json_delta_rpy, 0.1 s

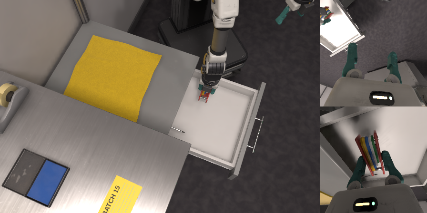R 430 -234 104, -1 0 -100, 69 72 -1, 35. L 400 53 385, 0 0 -100, 0 100 0, 72. Camera 843 -607 1207, -35 14 -93, 39 92 -1

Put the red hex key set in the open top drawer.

{"right": {"position": {"x": -0.5, "y": 0.3, "z": -17.0}, "grip": 0.35}}
